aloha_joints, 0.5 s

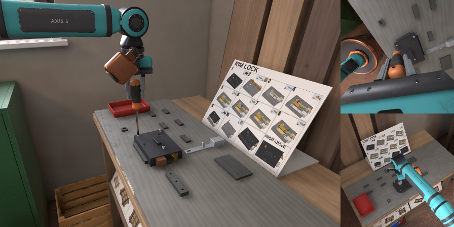R joints -3 1 92 0 87 107, 665 35 206, 0 0 -100, 97 -23 0, 33. Camera 464 -708 478, 37 84 -41, 92 -40 0
[-0.059, 0.013, 1.607, -0.003, 1.520, 1.866, 0.30]

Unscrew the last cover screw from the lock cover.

[-0.058, 0.009, 1.617, 0.004, 1.514, 1.063, 0.21]
